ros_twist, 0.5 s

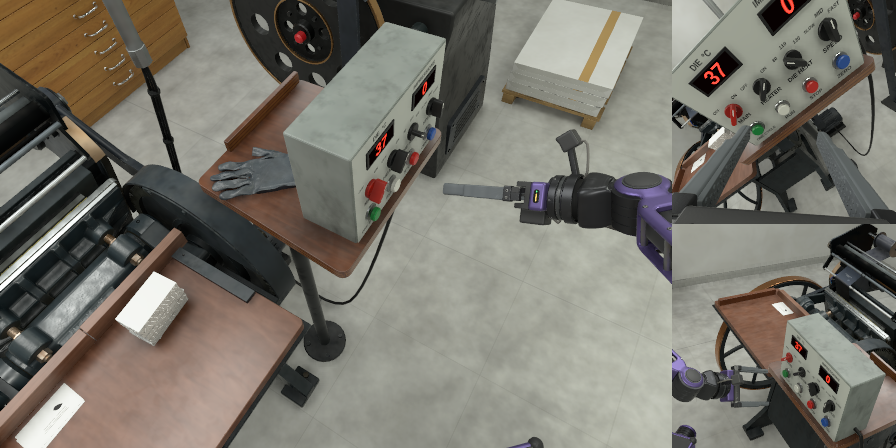R 621 -15 1164, 64 64 -42, 29 -71 -64, 80. Camera 201 244 1764, 57 -6 -82, -22 -97 -8

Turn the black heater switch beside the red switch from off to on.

finished: true
